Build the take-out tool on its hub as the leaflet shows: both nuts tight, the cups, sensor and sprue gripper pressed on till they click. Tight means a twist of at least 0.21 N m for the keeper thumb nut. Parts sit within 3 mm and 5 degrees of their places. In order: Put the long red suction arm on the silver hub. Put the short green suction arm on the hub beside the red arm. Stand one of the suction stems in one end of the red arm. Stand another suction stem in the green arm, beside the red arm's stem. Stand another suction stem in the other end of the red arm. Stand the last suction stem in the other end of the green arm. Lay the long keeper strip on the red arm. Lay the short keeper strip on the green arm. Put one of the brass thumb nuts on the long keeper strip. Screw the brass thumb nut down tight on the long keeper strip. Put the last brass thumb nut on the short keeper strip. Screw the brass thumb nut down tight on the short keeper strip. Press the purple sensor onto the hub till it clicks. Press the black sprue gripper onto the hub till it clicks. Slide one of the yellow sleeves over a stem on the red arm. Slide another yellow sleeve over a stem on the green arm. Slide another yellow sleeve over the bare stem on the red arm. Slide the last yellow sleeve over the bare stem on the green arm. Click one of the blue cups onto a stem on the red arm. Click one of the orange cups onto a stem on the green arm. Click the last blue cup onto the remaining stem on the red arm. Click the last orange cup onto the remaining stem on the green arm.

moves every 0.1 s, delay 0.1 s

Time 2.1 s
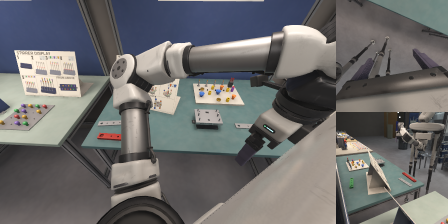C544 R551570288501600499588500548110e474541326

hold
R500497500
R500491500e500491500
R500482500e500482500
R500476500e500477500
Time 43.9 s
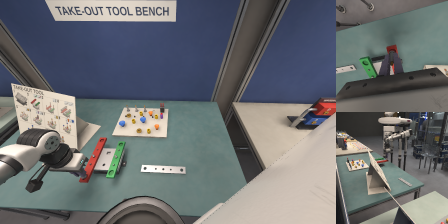C544 R411631298500600500400500504011e409554209

R498504501500500499500
R498506501
R500507500
R500507500
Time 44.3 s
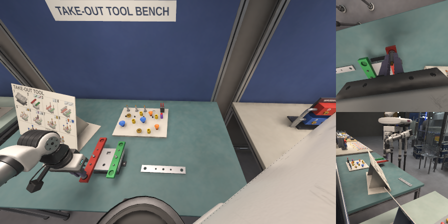C544 R410633299501600500400501504011e408555210

R500506500
hold
hold
hold
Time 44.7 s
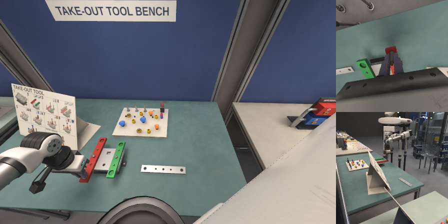C544 R410635299500600500400500504011e408556210

R500500500500500500517
hold
hold
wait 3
R500498500
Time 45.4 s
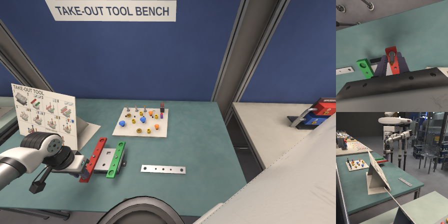C544 R410635299500600500400500504028e408556210

R500485500
R501471502
R505466513
R510469525
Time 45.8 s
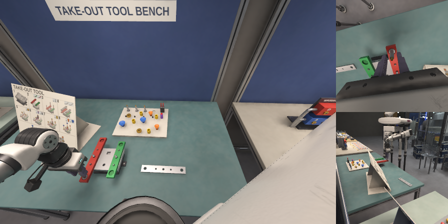C544 R410629299500600500400500504028e409553209

R516480538
R519490545e484505546
R520497548e482516551
R520501548e487512552
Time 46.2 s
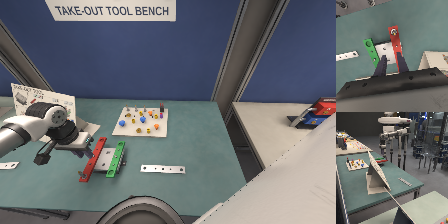C544 R417619314501600500400501504028e405549224

R520503548e493504553
R520504548e497503552
R520505548
R520506548
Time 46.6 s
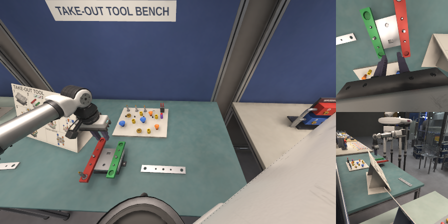C544 R426620335501600500400501504028e401553248

R520507548
R520507548
R519507548501500501500
R519508548
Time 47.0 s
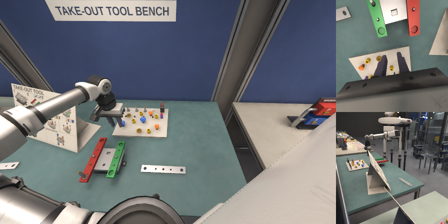C544 R435623356501600499400501504028e405555271

R520509547
R520509548
R519510548
R519510548
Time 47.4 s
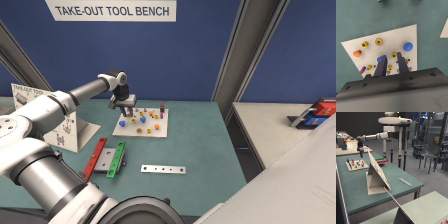C544 R445627376500600499400500504028e413559291

R519511547
R519511547
R518512544
R515512540
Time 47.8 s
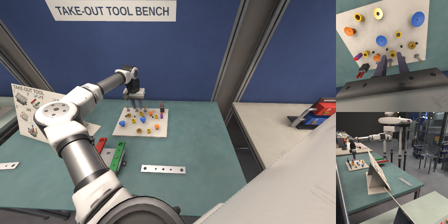C544 R454632397500600499400501504028e427565310

R511511529
R507509519
R502505509
R500502503
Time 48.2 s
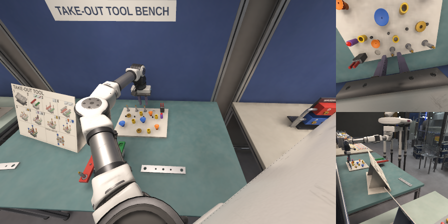C544 R459637409500600499400500504028e440571321

R499500500501500500500
R499500500
R499502500
R499514500
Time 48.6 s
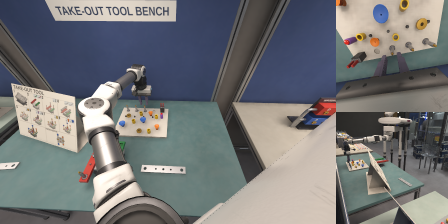C544 R459637410500600500400500504028e441571321

R499527500
R499529501
R500521501
R501511500
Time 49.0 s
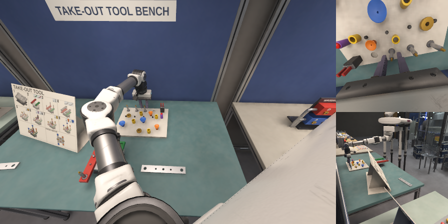C544 R459646410500600500400500504028e441576322

hold
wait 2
R500500500500500500472
hold
hold
